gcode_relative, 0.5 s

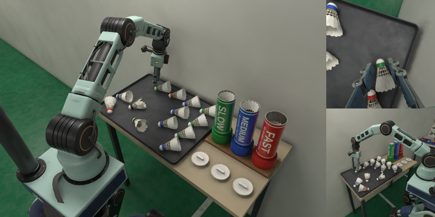R 657 180 74, -1 18 -98, 92 39 7, 39. Camera -214 -517 845, 60 46 -66, 56 -82 -6

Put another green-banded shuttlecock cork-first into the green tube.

G91 G1 X0.4 Y-0.4 Z-36.0
